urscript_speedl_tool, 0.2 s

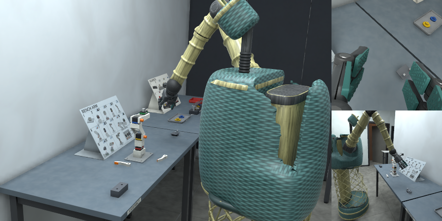R 18 525 2176, -17 66 73, 97 1 22, 63. Base. Camera 764, 1 25 97, 100 -3 0

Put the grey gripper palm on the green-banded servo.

speedl(in_tool([-0.004, 0.079, 0.147, -0.54, -0.04, 0.45]), a=5)
rq_move(111)
set_base([0.000, 0.000, 0.00])
